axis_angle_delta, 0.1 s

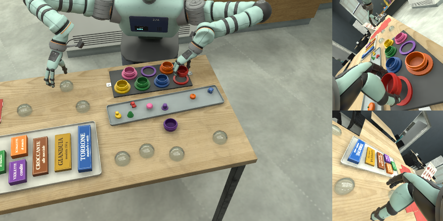R 595 -340 931, 0 0 -100, 90 -43 0, 71, tips 13 -3 105, 18 81 106, 4 81 105. L 449 160 857, 0 0 -100, -58 82 0, 46, tips 13 -8 104, 18 -68 105, 3 -67 106. Base. Camera 1514 69 1822, -65 2 -76, -1 100 3

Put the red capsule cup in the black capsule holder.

right position: 0.0 0.0 0.0; index: 0.0 0.0 0.0; middle: 0.0 0.0 0.0
left position: 0.0 -0.1 -0.2; rotation: -0.02 0.99 -0.16 0.3; gripper: 3.1; thumb: 0.0 -0.9 0.0; index: 0.0 0.5 0.0; middle: 0.0 0.2 -0.1
base: 0.0 0.0 0.0
